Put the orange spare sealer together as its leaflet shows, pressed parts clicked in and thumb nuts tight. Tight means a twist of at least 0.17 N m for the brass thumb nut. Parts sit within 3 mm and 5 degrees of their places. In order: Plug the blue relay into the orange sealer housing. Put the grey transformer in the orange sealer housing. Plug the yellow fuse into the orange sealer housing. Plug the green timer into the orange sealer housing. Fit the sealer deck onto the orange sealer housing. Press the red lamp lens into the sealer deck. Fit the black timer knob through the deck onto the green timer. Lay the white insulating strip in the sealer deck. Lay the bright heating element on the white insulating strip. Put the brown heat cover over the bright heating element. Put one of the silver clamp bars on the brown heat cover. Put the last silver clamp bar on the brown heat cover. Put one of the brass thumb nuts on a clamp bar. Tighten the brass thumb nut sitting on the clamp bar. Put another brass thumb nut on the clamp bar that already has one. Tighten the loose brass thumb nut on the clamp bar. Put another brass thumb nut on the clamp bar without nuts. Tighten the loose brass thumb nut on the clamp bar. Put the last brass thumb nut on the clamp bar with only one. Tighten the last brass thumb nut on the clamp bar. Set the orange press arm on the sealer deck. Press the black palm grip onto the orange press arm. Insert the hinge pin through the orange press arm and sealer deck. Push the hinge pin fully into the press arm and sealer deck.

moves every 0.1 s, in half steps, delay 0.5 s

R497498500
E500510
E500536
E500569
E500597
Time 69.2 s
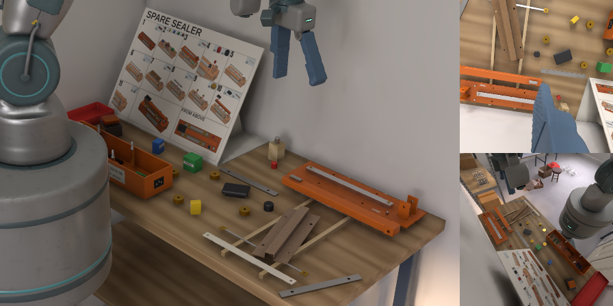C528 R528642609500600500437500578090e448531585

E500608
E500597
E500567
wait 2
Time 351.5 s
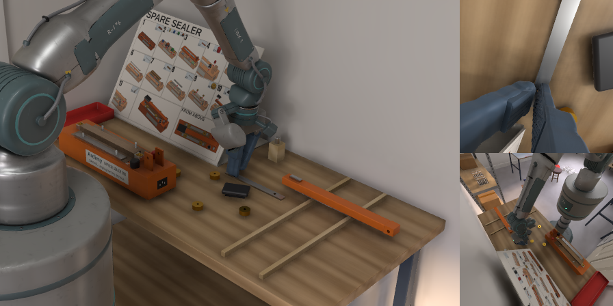C528 R509718642493600500432495427004e474580594

R525502514500524500500
R525504513500526500500
R527502514500526500500
R528502510500526500500
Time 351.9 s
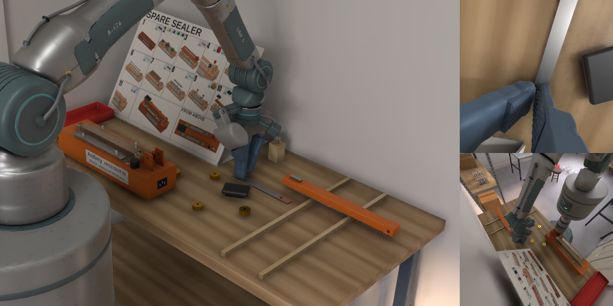C528 R513718641496600497426495433004e475582595

R521502501500524500500
R512502491500520500500
R507502486501520498500
R508502484501518498500
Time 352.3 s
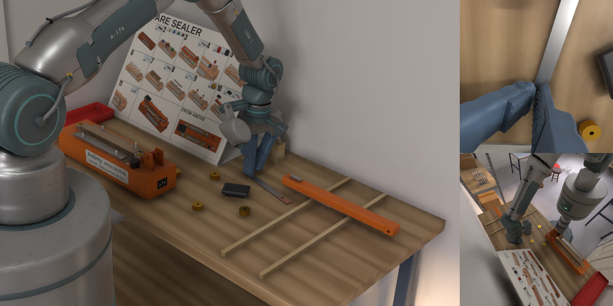C528 R518718644496600497416495446004e477586595

R504502486500512500500
hold
hold
hold
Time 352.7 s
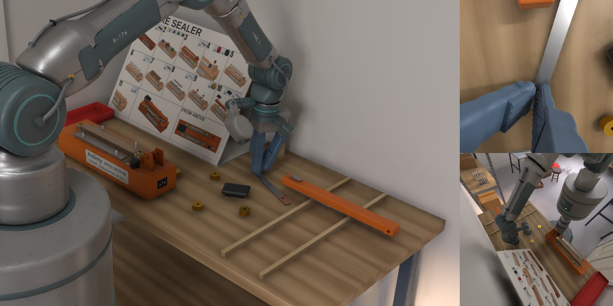C528 R522718645495600498408495462004e479588594

R515502499500514500500
R533502504500528500500
R543502504500534500500
R543502501500534500500
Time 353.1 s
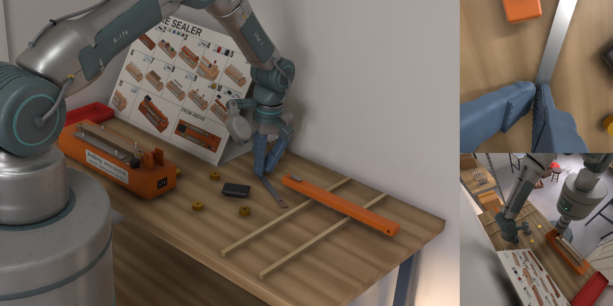C528 R523718644495600499405495468004e480588594

R543502499500536500500
R543502496500536500500
R545502494500534500500
R542502491500534498500
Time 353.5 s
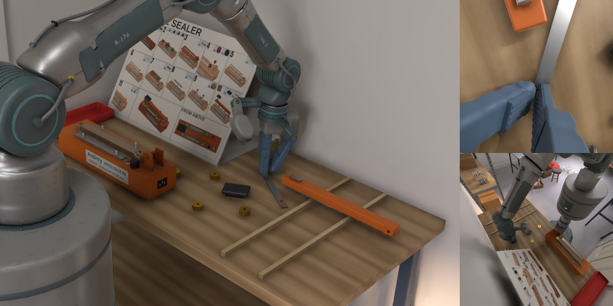C528 R529718645495600499402495483004e482591593

R544502488502534498500
R541502486502534500500
R542502483500536500500
R543502482500536498500
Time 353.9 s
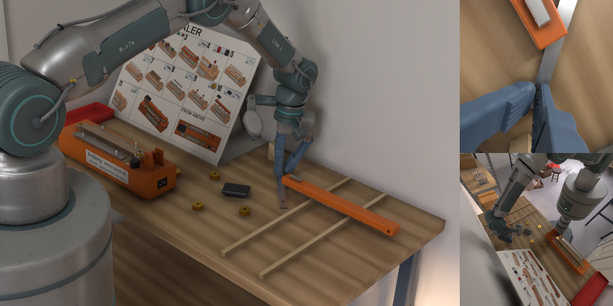C528 R538718644494600500400494508004e486596592

R540504480499534498500
R538504475500534500500
R538504472500534500500
R534504469500534500500
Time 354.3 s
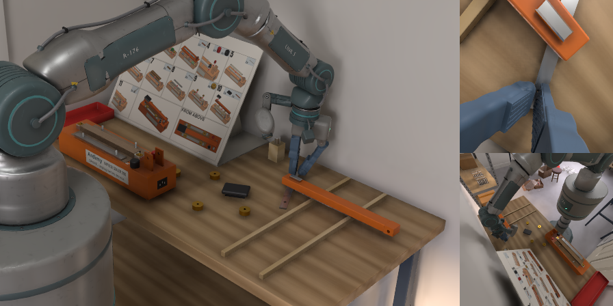C528 R546718642495600502405494532004e490601589

R518504468500528500500
R505504465500522500500
R495504464499516498500
R494502464499514498500
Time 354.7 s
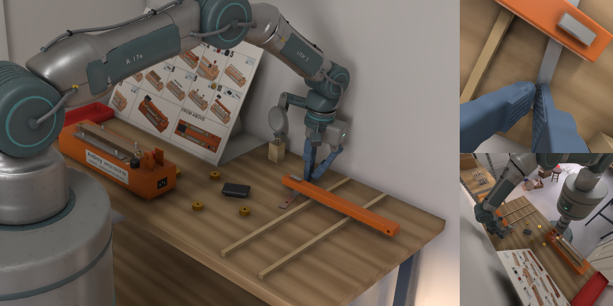C528 R555718638495600503416494554004e494604586

R495502475500510500500
hold
hold
hold
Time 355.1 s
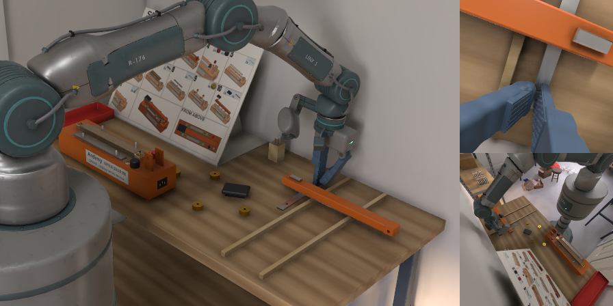C528 R557718632496600504426494567004e495601583

R496488496
R496470496
R499446496
R493434493
